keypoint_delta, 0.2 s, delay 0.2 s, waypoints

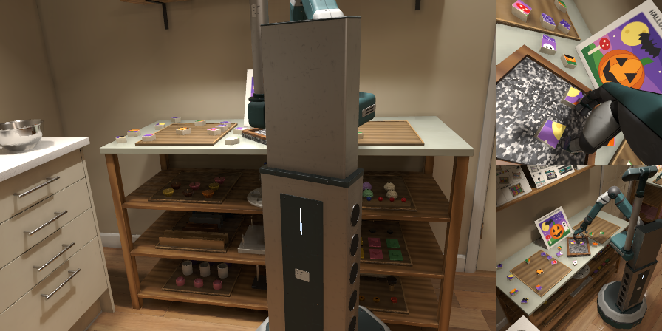R 156 328 1634, 10 98 -16, -25 18 95, 54, tips 15 12 124, 21 81 125, 4 81 126. Base. Camera 402, -2 31 95, 100 6 0

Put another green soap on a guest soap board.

R634500547472502498507500494t500500500i500500500m500500500 B500500500
